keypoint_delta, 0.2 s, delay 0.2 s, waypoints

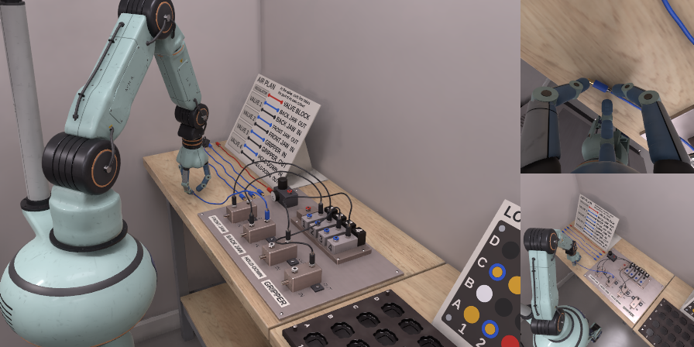R -222 735 1416, -7 99 9, 62 11 -77, 32, tips 0 -38 147, 15 8 147, -15 8 147. Camera 755, -1 44 90, 100 2 0

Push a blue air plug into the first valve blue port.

R500503500504501496499500502t500500500i500501500m499500500
